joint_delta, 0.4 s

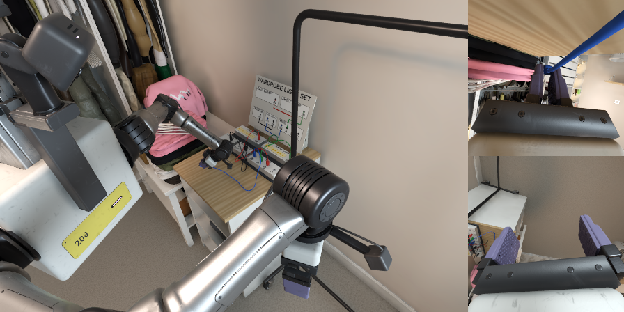R joints 97 4 -71 61 -94 110 -122, 603 13 496, 0 0 -100, 0 -100 0, 94. L joints -64 58 23 97 62 -99 0, -14 610 67, -76 -4 -65, 9 -100 -4, 12. Torso joints 530. Base. Camera 639 -239 937, -38 68 -63, 91 40 -12

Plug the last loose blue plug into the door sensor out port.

R500500500500500500500500 L491387680554435468495488 B500500500
